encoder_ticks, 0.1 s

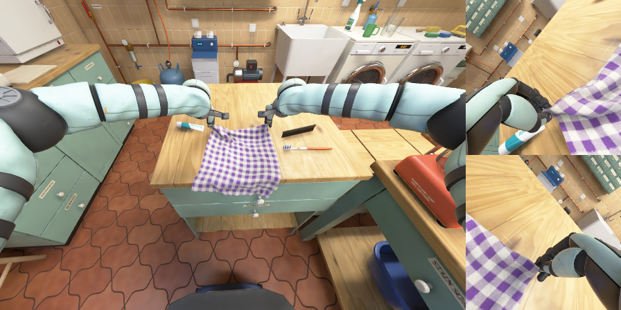R joints 107 56 -96 84 83 -59 81, 694 -171 859, 4 0 -100, 100 1 4, 0, tips 11 47 102, 19 42 105, 3 36 104. L joints 110 39 -95 76 84 -64 87, 691 51 860, 4 0 -100, -100 7 -4, 0, tips 11 -40 101, 19 -49 105, 4 -50 104. Torso joints 142. Base. Head -3 34. Camera 221 -5 1244, 64 -4 -76, -5 -100 1
3270,2680,951,3000,2988,1377,2972,0,11,47,102,19,42,105,3,36,104,3302,2494,967,2909,3005,1317,3041,0,11,-40,101,19,-49,105,4,-50,104,142,0,0,2048,2014,2439

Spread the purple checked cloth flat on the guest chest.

3271,2674,951,2989,2999,1372,2969,0,16,63,93,16,23,96,4,30,100,3301,2491,967,2903,3010,1315,3038,0,15,-55,94,17,-35,99,4,-44,102,142,0,0,2048,2014,2440
